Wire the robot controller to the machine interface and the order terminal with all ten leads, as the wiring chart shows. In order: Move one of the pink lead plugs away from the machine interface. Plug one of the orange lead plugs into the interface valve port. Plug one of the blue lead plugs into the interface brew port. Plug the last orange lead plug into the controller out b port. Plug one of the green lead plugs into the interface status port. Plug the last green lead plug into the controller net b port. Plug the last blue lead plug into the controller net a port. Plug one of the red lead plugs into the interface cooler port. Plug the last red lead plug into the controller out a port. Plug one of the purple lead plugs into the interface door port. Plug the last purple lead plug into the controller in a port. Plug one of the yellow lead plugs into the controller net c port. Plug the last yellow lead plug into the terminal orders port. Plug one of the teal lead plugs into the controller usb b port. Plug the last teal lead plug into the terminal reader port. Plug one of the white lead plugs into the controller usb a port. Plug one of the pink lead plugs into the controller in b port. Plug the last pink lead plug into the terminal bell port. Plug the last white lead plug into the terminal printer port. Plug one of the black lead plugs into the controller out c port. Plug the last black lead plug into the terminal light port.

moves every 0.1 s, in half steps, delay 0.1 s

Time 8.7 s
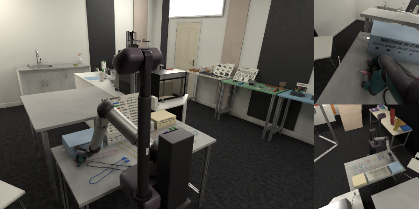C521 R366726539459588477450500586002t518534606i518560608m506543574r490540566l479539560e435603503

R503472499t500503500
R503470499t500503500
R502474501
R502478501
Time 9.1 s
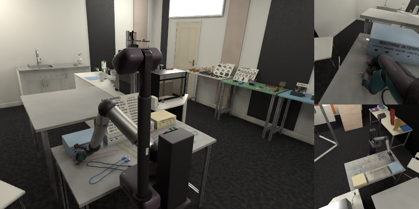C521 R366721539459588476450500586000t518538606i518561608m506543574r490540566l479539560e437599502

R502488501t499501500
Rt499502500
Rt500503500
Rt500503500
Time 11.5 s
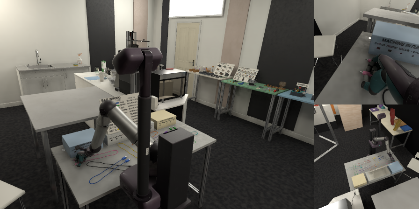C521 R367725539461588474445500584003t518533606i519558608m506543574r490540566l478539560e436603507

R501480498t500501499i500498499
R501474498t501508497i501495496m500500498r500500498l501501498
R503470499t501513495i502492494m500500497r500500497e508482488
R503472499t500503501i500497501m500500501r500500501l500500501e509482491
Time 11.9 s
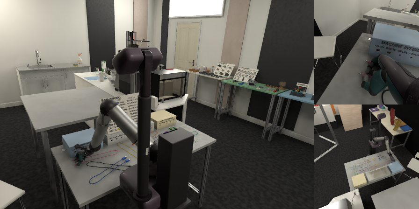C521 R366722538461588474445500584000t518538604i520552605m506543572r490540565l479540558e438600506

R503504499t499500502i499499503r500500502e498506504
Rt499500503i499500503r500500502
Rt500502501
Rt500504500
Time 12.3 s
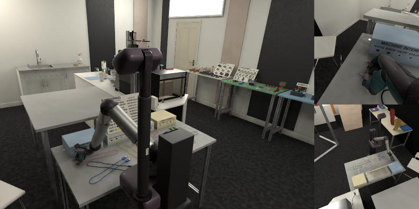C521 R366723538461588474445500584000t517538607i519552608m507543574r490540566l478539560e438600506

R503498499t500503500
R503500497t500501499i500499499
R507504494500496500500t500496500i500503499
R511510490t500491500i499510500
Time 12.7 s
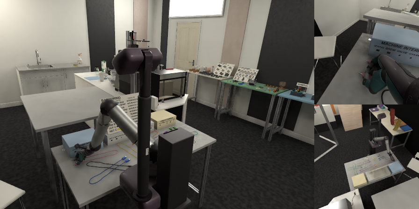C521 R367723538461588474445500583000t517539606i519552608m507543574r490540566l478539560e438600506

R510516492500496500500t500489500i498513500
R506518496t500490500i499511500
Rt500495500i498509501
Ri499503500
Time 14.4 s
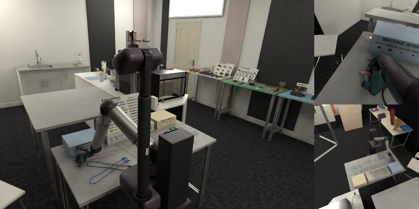C521 R368726537461588473443500582002t518535607i518559608m506543574r490540566l478539560e437602507

Rt501508495i502488494
Rt501507496i502492496m500500497r500500497l501500497
Rt501505498i501495498m500500497r500500497l501500497
Rt500504498m500500497r500500497
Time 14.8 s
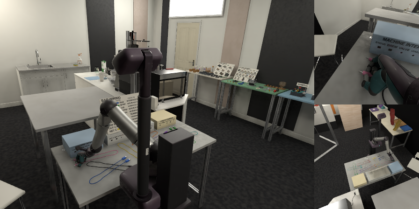C521 R368726537461588473443500582000t518535606i519556607m507543571r490540563l479539557e437602507

Ri500496498m500500497r500500497l500500498
Rm500500497r500500497l500500498
Rm500500497l500500498
hold
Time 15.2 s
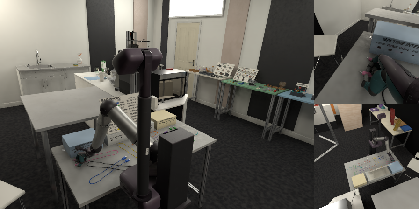C521 R368726537461588473443500582001t518534606i519556607m507544566r491540559l479539553e437602507

Rm500500497r500501498l500501498
hold
R503496499
R503484497m500501499r499501499l500501499
R503470493502496501500
R508456477502486501500
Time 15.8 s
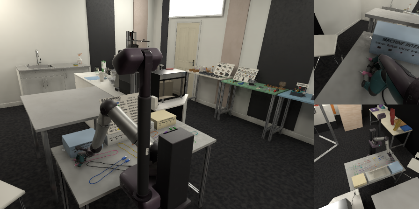C521 R368724537461588473443500582001t518534606i519556607m507544563r490541557l479541551e438600507

R511452461500476500500r500502499l500501500
R518462442500466500500
R519478431500458500500m500501500
R521492426500454500500
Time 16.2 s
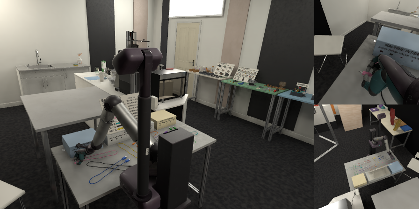C521 R370717529466589469431499573001t518534606i519556607m507544563r490543556l478542551e446594511

R525500428497454501500t500506497i501495498e533500548
R529504432497456501500t500507496i501494497e530506549
R532514436497456501500t501508496i502493497
R531526444500460500500t501509496i502491496
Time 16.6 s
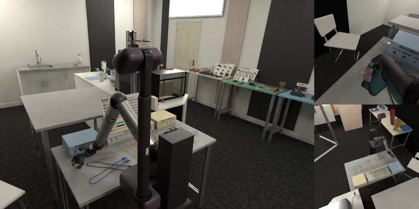C521 R375718516476588460414500551001t518535606i519556607m507545563r490543556l478542551e451595519

R525536454500466500500t501510495i502490495
R517538468t500508496i500492496
R509532485498490499500t500505497i499496497
R505518494i499496498
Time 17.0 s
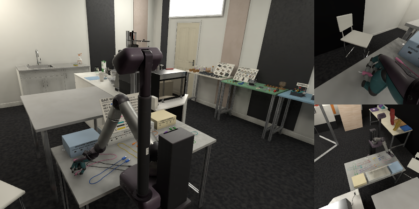C521 R379724509484589456406500534001t518534606i519556608m507545563r490543556l478542551e450600524

hold
Rt501504498i501496498
hold
hold
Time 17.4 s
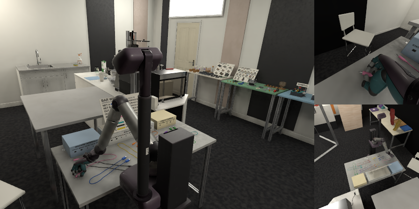C521 R379725508485588456406500533001t518534606i519556608m507545563r490543556l478542551e450601524

Rt500503499i500497499
Rt500501500i500499500
Rt500498500i500502500
Rt500496501i500504500
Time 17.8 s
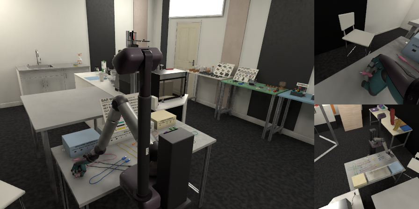C521 R379725508484588456406500534002t518534607i519556608m507545563r490543556l478542551e450601524

Rt500494499i499508499m500500501r500500501l500500501
Rt499493501i498509500m500499505r500500503l501498503
Rt499497500i499506500m500498507r500499503l500499503
Rm500498508r500498507l501498505
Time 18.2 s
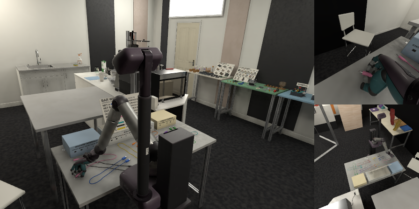C521 R379725508485588456406500534013t518527607i517565608m507545566r490543558l478541553e450601524

R504496502m500500506r500499504l500499503
R511486510r500500504
R519470520m500500502r500500502l500500502
R529452533501502503500r500500502
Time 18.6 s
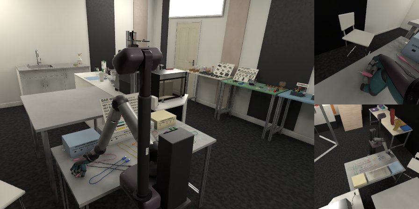C521 R380724509485588456406500534013t517527607i517566608m507544573r490541563l478539556e452599525

R539440544499504502500r500500502
R548434562500506500500r500500502l500500502e573452509
R560436576500506500500r500499501e574454506
R569444589500506500500r500499501l501500501
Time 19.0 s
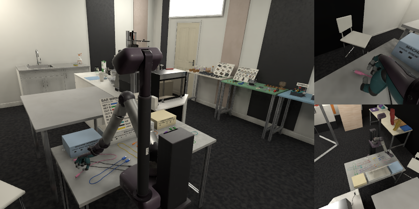C521 R386714518483588456407500536013t517527607i517566608m507543574r490541566l478539559e464591527

R576454597500506500500
R580466599500506500500
R581474597500508500500
R582482595498508499500
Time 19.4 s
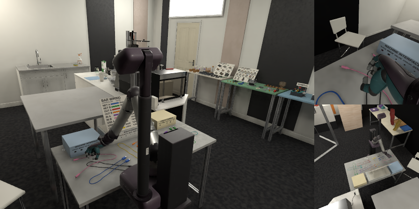C521 R399706536481588458408499540013t517527607i517566608m507543574r490540566l479540559e474586527

R579486596498508499500
R581490597500506500500
R581492597500506500500
R581494597500506500500e532512526
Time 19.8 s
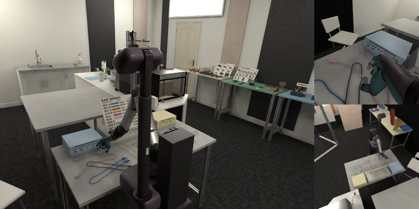C521 R413704553479588458410499544013t517527607i517566608m507543574r490540566l479540559e480585530

R580496599500506500500
R582496600500508500500
R582498600500508500500
R580500599500508500500
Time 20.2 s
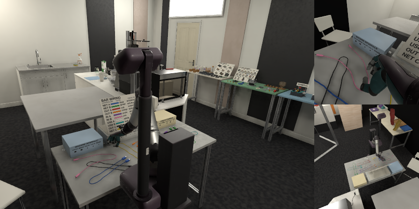C521 R427703572477588459412500548013t517527607i517566608m507543574r490540566l479540559e485589535

R580506599500506500500e528536539
R580508599500508500500e531542543
R583512598500508500500e532546546
R581512597500508500500e528550544
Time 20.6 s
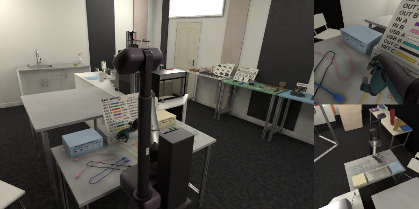C521 R441704590475588460415500552013t517527607i517566608m507543574r490540566l479540559e490596542

R578518598500508500500e527558546
R577526595502508501500e529566547
R574534587502508501500e532572546
R565538574502508501500e530570540
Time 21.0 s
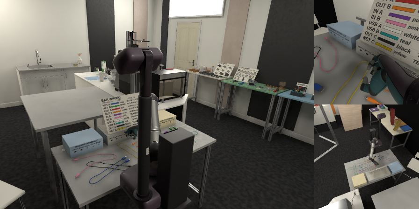C521 R455708608473588461417500556013t517527607i517566608m507543574r490540566l479540559e495607551

R552538559501506498500e524564533
R536530541501504498500
R521522525
R508510510502502501500
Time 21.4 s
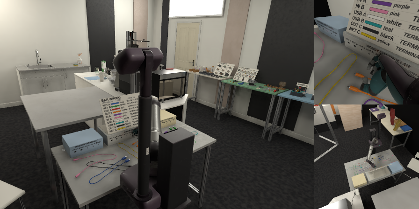C521 R463714618472588462419500559013t517527607i517566608m507543574r490540566l479540559e498617556

hold
hold
hold
R501498498
